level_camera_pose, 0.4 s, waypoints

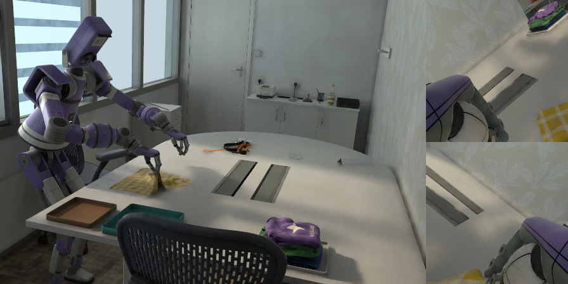R -228 656 1898, 31 95 -5, 94 -31 -14, 0, tips 15 41 124, 23 50 126, 2 47 125, -12 47 122. L -133 656 2204, 25 96 -13, -84 28 46, 0, tips 11 -51 120, 20 -43 122, 5 -56 127, -12 -53 122. Base. Camera 782, 1 26 97, 100 -6 0
R443664725531595495594469486000t500500500i500500500m500500500r500500500 L467664801525596487416528546000t500500500i500500500m500500500r500500500 B500500500

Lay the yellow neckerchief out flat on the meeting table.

R443664724t504530486i496482492m502492495r500501500 L469669786505600493440509580034t504529505i501471504m500485498r500480500
